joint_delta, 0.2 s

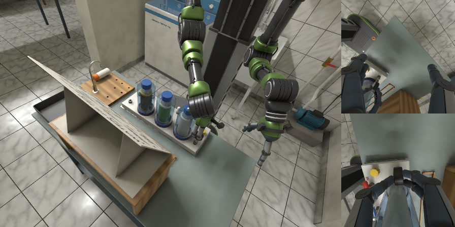R joints -42 34 48 29 -109 41, 442 182 130, 1 9 -100, 100 3 1, 14, tips 0 -15 144, 12 16 146, -12 16 146. L joints 24 -13 122 -10 -71 -164, 400 384 208, 0 0 -100, 77 64 0, 126, tips 0 75 145, 12 -73 147, -12 -73 147. Torso joints 786. Base. Camera 907 275 750, -57 -32 -76, -60 79 12

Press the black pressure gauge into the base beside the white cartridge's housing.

R499496506498502503486t500518492i500484494m500485494 Lt500500500i500500500m500500500 B500500500
